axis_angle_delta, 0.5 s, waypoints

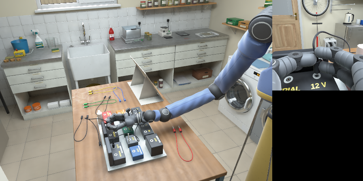R 678 -757 100, 85 -53 -10, -53 -84 -6, 0, tips 0 -14 159, 15 4 160, -15 13 161. Base. Camera 1113 112 871, -53 -69 -50, -78 62 -3

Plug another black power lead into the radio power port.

position: -0.1 0.0 -1.2; rotation: 0.43 0.89 0.10 1.3; thumb: 0.0 1.1 -0.7; index: 0.0 -0.7 -0.5; middle: 0.0 -1.1 -0.5
base: 0.0 0.0 0.0
